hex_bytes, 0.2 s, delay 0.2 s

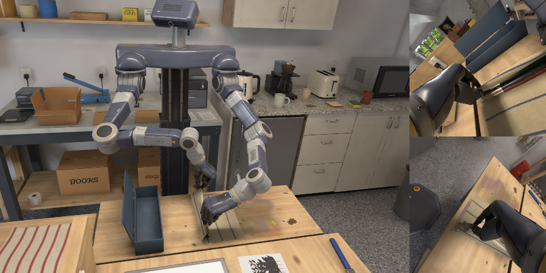R 17 702 972, -26 96 -5, 95 26 19, 0, tips 15 39 123, 17 52 125, 6 45 63, -10 43 56, -22 42 51. L 43 714 780, -25 97 -5, 95 26 19, 0, tips 15 -39 123, 17 -54 124, 7 -45 63, -10 -43 56, -22 -42 51. Base. Camera 777, 2 44 90, 100 -5 0

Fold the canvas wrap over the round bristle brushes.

804873880899802800FFF80080080080080080080080080080080080080080080080285583A8A38027FFFFF800800800800800800800800800800800800800800800800800800
